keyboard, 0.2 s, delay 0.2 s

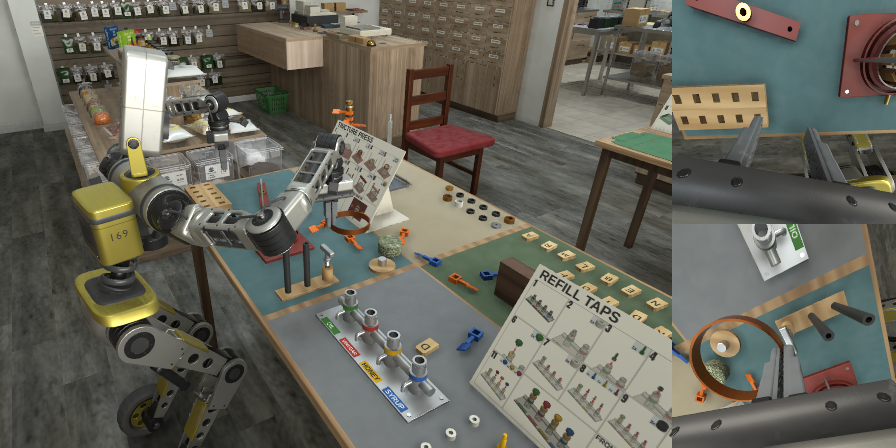R -14 610 1128, 1 100 -1, -95 1 -32, 3. L -385 615 1561, 0 100 0, 26 0 -97, 50. Base. Camera 817, 0 48 88, 100 0 0

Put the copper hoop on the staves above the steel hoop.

R> a29 r9 w26 q2 x2
